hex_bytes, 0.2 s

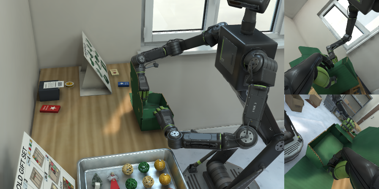R 30 939 1548, -4 100 -1, 27 0 -96, 0, tips 16 39 123, 22 51 125, 5 50 124, -13 50 120, -27 51 109. L 124 904 1315, -20 60 77, 15 80 -58, 29, tips 16 -28 124, 21 -71 125, 4 -73 125, -12 -69 121, -28 -70 109. Base. Camera 1791, 1 51 86, 100 -2 0

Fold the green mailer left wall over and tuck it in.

800800800800800800FFF80080080080080080080480E80A80D7F68018008008007F58037FF80381880EC598037DC7FB8008207F480081880080080F800800800800800800800
